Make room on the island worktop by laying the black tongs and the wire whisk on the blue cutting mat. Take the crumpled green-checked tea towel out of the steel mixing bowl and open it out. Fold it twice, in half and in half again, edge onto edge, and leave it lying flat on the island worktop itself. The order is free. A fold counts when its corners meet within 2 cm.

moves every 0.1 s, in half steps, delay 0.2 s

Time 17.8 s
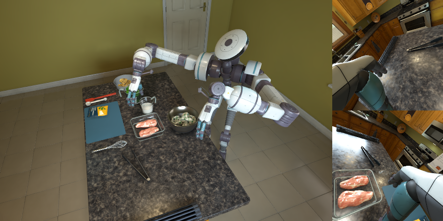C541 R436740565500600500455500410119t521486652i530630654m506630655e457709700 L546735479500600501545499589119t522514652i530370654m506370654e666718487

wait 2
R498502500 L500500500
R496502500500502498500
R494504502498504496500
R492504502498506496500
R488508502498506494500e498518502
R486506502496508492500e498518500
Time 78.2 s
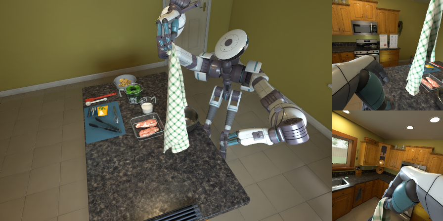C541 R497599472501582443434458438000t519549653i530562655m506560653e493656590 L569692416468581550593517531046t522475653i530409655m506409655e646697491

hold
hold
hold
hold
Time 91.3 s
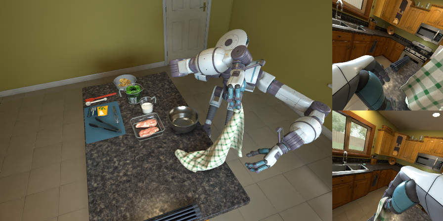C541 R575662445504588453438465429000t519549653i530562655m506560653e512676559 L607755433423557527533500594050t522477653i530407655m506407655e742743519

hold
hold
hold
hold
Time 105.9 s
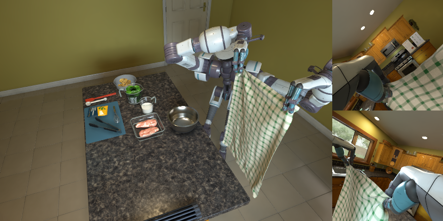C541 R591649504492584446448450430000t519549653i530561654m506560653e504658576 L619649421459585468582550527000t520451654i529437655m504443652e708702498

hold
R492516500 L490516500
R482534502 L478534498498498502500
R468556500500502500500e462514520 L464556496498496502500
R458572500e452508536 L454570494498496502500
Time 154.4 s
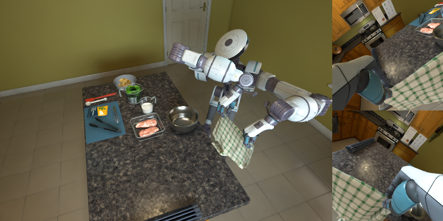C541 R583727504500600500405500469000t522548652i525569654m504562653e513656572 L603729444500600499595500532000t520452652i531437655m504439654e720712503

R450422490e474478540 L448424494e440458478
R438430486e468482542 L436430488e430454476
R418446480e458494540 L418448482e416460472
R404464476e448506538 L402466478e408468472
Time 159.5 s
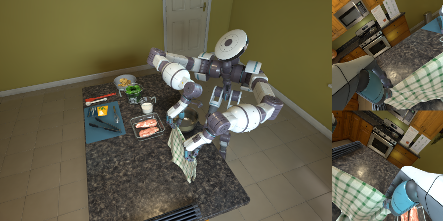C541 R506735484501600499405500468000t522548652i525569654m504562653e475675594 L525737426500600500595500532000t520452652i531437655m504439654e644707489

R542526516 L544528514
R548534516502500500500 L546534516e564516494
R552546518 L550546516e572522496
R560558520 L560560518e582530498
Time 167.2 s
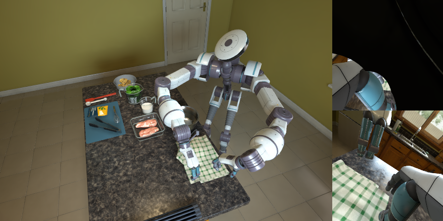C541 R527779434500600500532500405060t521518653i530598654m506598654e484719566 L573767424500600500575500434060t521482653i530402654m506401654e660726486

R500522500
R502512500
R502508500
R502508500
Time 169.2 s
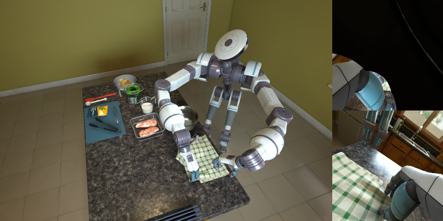C541 R527787434499600500532500405033t521528654i530582654m506581654e484723566 L573767425500600500575500434060t521482653i530402654m506401654e660726486

Rt500506499i500496500m500496500
Rt500506500i500496500m500496500
R498508500i500496500m500496500
Rt500504500i500496500m500496500
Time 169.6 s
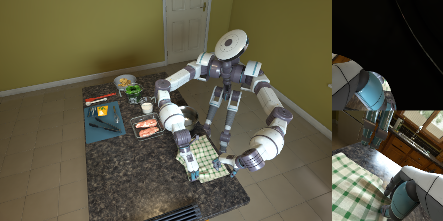C541 R527787434499600499532500405022t521534653i530578654m506576654e484723566 L573767424500600500575500434060t521482653i530402654m506401654e660726486

R498510500t500505500i500496500m500496500
Rt500506500i500496500m500496500
Rt500506500i500495500m500496500
Rt500507499i500495500m500496500
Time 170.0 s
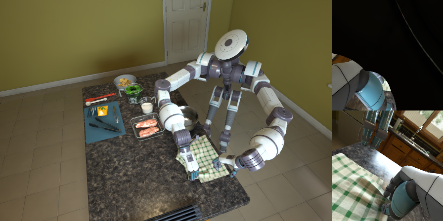C541 R527787434499600500532500405014t521538654i530573655m506571654e484723566 L573766425500600500575500434060t521482653i530402654m506401654e660726486

Rt500507499i500495500m500496500
Rt500507499i500495500m500495500
Ri500495500m500495500
Rt500505500i500495500m500495500
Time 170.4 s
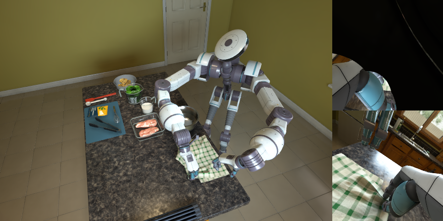C541 R527787434499600499532500405003t521543653i530567655m506567654e484723566 L573766424500600500575500434060t521482653i530402654m506401654e660726486

Rt501503499m500499499
Rt502518494i499489495m500494497
Rt504532487i499479490m501489494
Rt505539482i499474487m501486493
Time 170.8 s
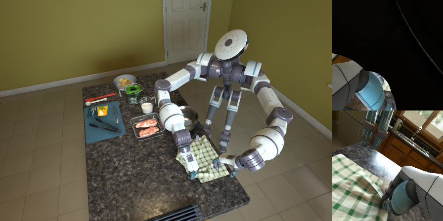C541 R527787434500600499532499405000t521544653i530564655m506564654e484723566 L573766424500600500575500434060t521482653i530402654m506401654e660726486

Rt505538483m501488494
hold
hold
hold
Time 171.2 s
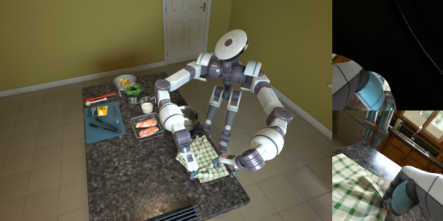C541 R527787434500600499531499405000t521547653i529565655m506561654e484723566 L573766425500600500575500434060t521482653i530402654m506401654e660726486

hold
R504494504502502500500
R508476510502506500500
R514450516500512500500
R518432524500516500500i499473487e490440516
R522424534502518500500
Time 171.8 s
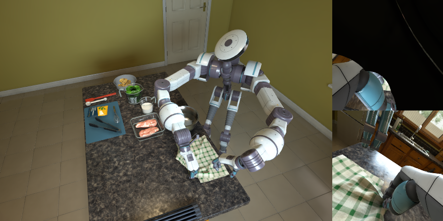C541 R528784435500600500529500404000t521547653i529565655m506561654e482719568 L572767424500600500575500434060t521482653i530402654m506401654e660726486

R526428540502522500500 L498500502
R532446550502536500500 L484508506
R538458560502548500500e494428526 L466510510
R540470570502554500500e500430522 L450512518
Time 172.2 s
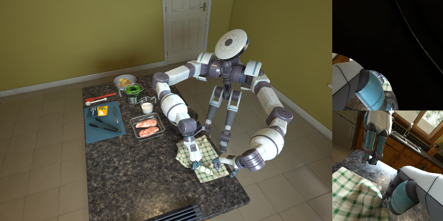C541 R534768444500600500509500400000t522547653i531565655m506560653e480706573 L571767425500600500575500434060t521482653i530402654m506401654e660726486

R542476574502556500500e506438516 L440514522
R542480574502556500500e514446506 L436520524500498500500
R542484572502554500500e520450500 L438524522500492500500
R542484570502552502500e526452494 L442530524500482500500
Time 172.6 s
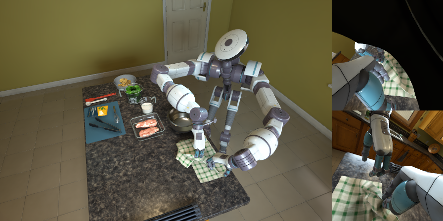C541 R542763459501600500470500405000t522548653i531565655m506560653e480693576 L560770429500600500575500434060t521482653i530402654m506401654e653728487

R538486566502550502500e530460488 L448534524500474500500
R532486552504540502500e528470486 L460530520498474500500
R524492538504528502500e524480486 L470526516498480502500
R512496520504514500500e514488492 L482514508500488502500
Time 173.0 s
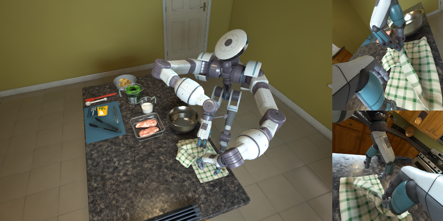C541 R549760471501600498441499419000t522548653i531565655m506560653e485685575 L550776433501600500583499445060t521482653i530402654m506401654e652731487

hold
L498500500
hold
L500500500
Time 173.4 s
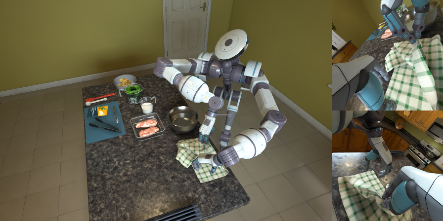C541 R552759475501600500434500425000t522548653i531565655m506560653e487683575 L547778435501600500587500451060t521482653i530402654m506401654e654732487

hold
L500500500
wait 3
L502514498
L504532496
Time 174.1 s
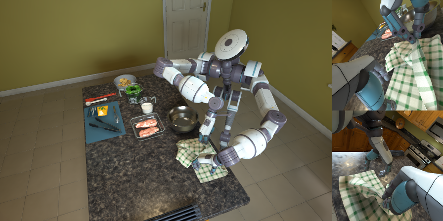C541 R552759475501600500434501425000t522548653i531565655m506560653e487683574 L547778435500600500587500451060t521482653i530402654m506401654e654732487

L504542496500502502500
L502540498
L500528500500500500500
L500514500
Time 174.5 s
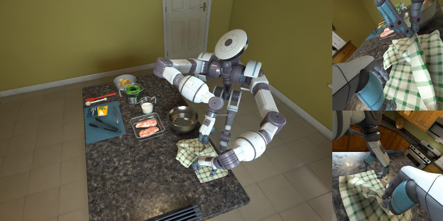C541 R552759475501600500434501425000t522548653i531565655m506560653e487683574 L547786434500600500587501450060t521482653i530402654m506401654e654737487

L500508500
L500508500
L500508500
L500508500t500497500i500501500m500501500
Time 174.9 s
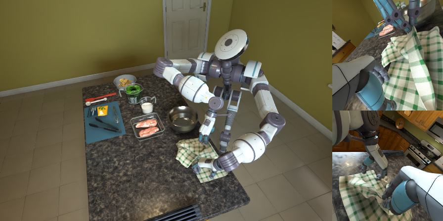C541 R552759475501600500434501425000t522548653i531565655m506560653e487683574 L547788435500600500587500451060t521482653i530402654m506401654e654738487

L500506500t500493500i500504500m500504500
Li500505500m500505500
Lt500495500i500505500m500504500
L500500500t500496500i500505500m500504500
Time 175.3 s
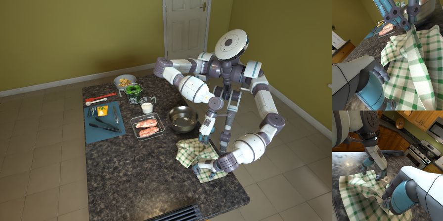C541 R552759475501600500434501425000t522548653i531565655m506560653e487683574 L547789434500600500587500451050t521476653i530406654m506406654e654739487

Li500505500m500504500
Lt500496500i500505500m500504500
Lt500496500i500505500m500504500
Lt500496500i500505500m500504500
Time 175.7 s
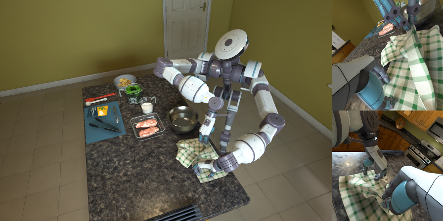C541 R552759475501600500434501425000t522548653i531565655m506560653e487683574 L547789434500600500587500451042t521473653i530411654m506410654e654739487

Lt500496500i500505500m500504500
Lt500496500i500505500m500504500
Lt500496500i500505500m500504500
Lt500495500i500505500m500504500
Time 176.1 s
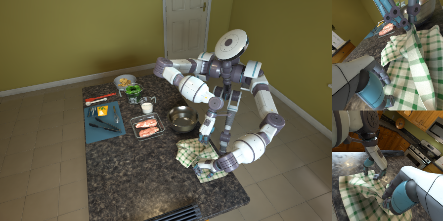C541 R552759475501600500434501425000t522548653i531565655m506560653e487683574 L547789434500600500587500451031t522468653i529418655m506415654e654739487

Lt500495500i500505500m500504500
Lt500495500i500505500m500504500
Lt500495500i500505500m500504500
Lt500495500i500505500m500504500
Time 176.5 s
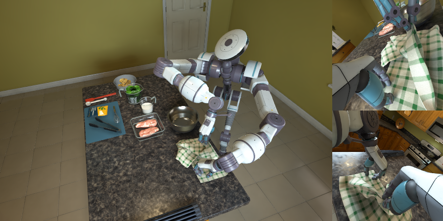C541 R552759475501600500434501425000t522548653i531565655m506560653e487683574 L547789434500600500587500451020t522462653i529424655m506420654e654739487

Lt500495500i500505500m500504500
Lt500495500i500505500m500504500
Lt499495500i500505500m500504500
Lt499495500i500506500m500504500
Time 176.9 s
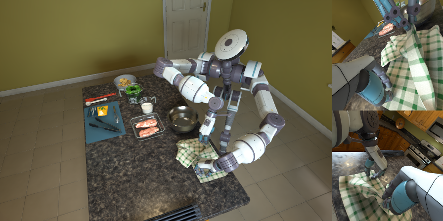C541 R552759475501600500434501425000t522548653i531565655m506560653e487683574 L547789434500600500587500451007t522455654i529431655m506426654e654739487

Lt500495500m500504500
L500504500t500495500i500505500m500504501
L500506500t500494499i500505499m499504500
L500508500t500493499m499505500
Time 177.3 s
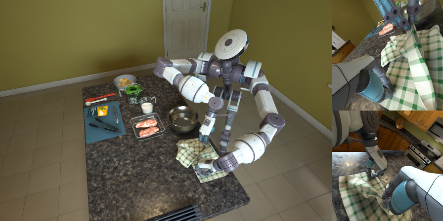C541 R552759475501600500434501425000t522548653i531565655m506560653e487683574 L547789434500600500587500451000t521451654i530435655m506430655e654739487

Lm500506500
Lm500505500
Li500505498m500501499
Lt502480493i499515495m501505497
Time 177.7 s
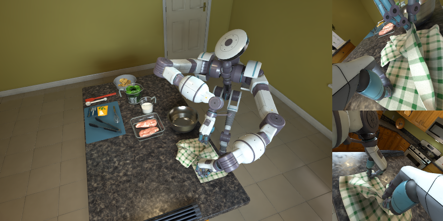C541 R552759475501600500434501425000t522548653i531565655m506560653e487683574 L547789435500600500587500451000t521449654i530435655m506437655e654739487

Lt504467486i499523490m501509495
Lt506461481i498528487m501511494
hold
hold
hold
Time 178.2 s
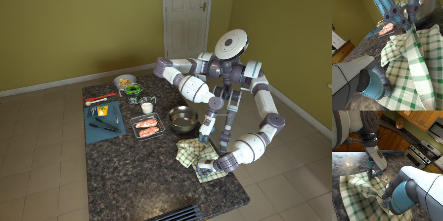C541 R552759475501600500434501425000t522548653i531565655m506560653e487683574 L547790435500600500587500451000t520446653i530437655m506439653e654739487

hold
L500504500
L500494500
L500484500t506464482i497526487
L500484500t504480490i498512494m500498498
Lt502511500i500485502m500479502
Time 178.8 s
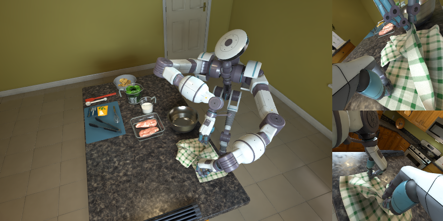C541 R552759475501600500434501425000t522548653i531565655m506560653e487683574 L547788434500600500587500451000t520446653i531437655m506439653e654738487

Lt502529501i501468500m499466502
Lt501536501i501468499m500470502
Lt500527500i499478498m500482500
hold
